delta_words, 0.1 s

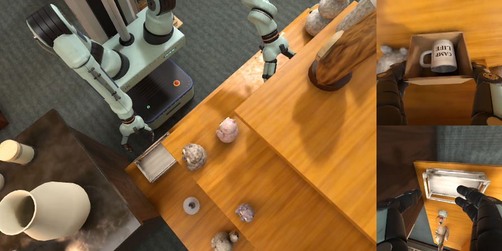R -326 1114 279, 6 92 -38, 77 20 60, 80, tips 0 -52 177, 15 51 178, -15 51 178. L 343 892 495, 45 71 -54, 77 0 64, 137, tips 0 82 179, 15 -77 179, -15 -77 179. Camera 1301, -7 95 31, 100 7 0

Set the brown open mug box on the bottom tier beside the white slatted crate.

R right 0 open 1t500499500i500500500m500500500 L left 5 up 9 away 5 tipaway 0 close 15t500486504i500518503m500518503
